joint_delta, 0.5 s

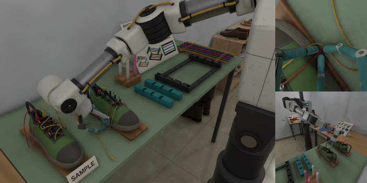R joints 69 -12 -115 58 80 -98 57, 503 29 823, -10 -57 -82, 92 26 -29, 11, tips 0 -12 199, 10 6 199, -10 6 199. Torso joints 482. Camera -10 487 1419, 51 -67 -54, -80 -61 1

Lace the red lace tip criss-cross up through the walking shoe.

R500500500498500500499496t500504500i500500500m503499500
